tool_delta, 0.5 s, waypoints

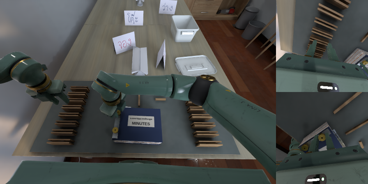R -93 484 214, 0 100 1, 43 0 90, 23. L -348 452 253, 0 100 1, 99 0 13, 36. Base. Head 2 56. Camera 1342, 0 83 56, 100 0 0

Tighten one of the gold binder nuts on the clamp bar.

R500500500500500511515 L500500500 B500500500
